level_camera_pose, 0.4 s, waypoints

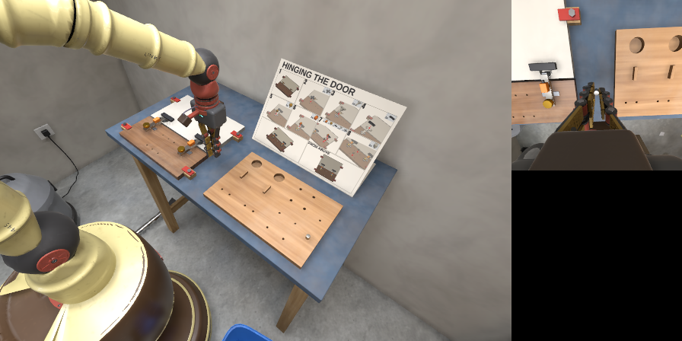R -119 572 577, 1 100 -1, 78 -1 -63, 8. Base. Camera 642, 2 76 65, 100 -2 0
R470643394501600499578499437008 B500500500

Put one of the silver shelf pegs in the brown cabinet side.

R437643416500600500578500437000
